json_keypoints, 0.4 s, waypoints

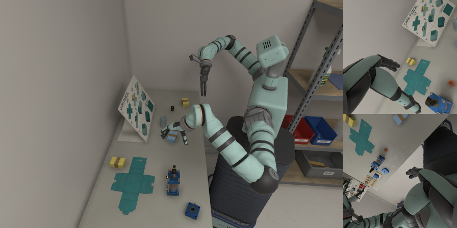R 329 124 443, -24 97 2, -17 -2 -99, 81, tips 12 -31 89, 18 110 89, 3 111 91. L 328 456 348, 0 0 -100, -100 0 0, 81, tips 13 10 103, 18 -89 104, 3 -90 105. Base. Camera 102 1010 958, 32 -72 -62, -91 -42 3
{"right": {"points": [357.8, 7.3, 440.0, 337.4, 124.6, 492.6, 320.4, 122.9, 393.4], "thumb": [12.4, -31.4, 88.7], "index": [17.9, 110.1, 89.4], "middle": [3.3, 110.8, 90.9]}, "left": {"points": [327.4, 456.3, 468.2, 277.4, 456.0, 348.1, 378.0, 455.9, 348.4], "thumb": [12.7, 10.3, 103.3], "index": [17.8, -89.0, 104.3], "middle": [3.4, -89.5, 105.3]}, "base": [0.0, 0.0, 0.000]}

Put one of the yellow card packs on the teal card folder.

{"right": {"points": [403.7, -12.6, 446.5, 518.3, 47.2, 461.3, 441.9, 111.7, 449.8], "thumb": [12.4, -31.5, 88.6], "middle": [3.3, 110.7, 90.1]}, "left": {"points": [327.2, 456.1, 468.7, 277.2, 455.8, 348.6, 377.8, 455.7, 348.8]}}
